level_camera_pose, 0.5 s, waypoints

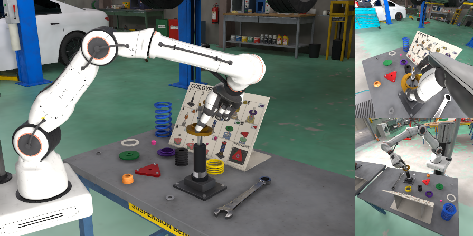R 70 429 1266, -50 86 8, 18 2 98, 37, tips 21 30 176, 22 113 178, 9 64 89, -14 61 79, -31 59 72. Camera 1391, -1 31 95, 100 2 0
R517607566450586508518502598037t500500500i500500500m500500500r500500500l500500500

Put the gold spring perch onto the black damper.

R518633566451587508519501598021t502516497i501486498r500500499l501500500
